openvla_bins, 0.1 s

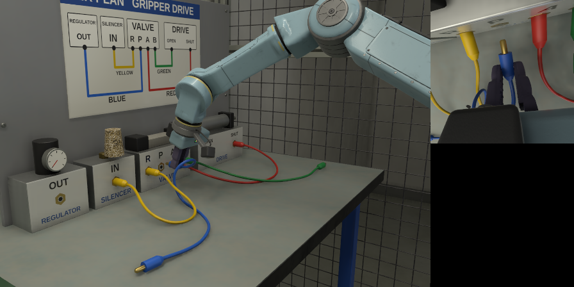R -96 48 967, -30 87 40, 58 -17 80, 15. Base. Camera 324, 0 -98 -21

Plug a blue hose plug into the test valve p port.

126 130 131 128 128 128 0 128 128 128
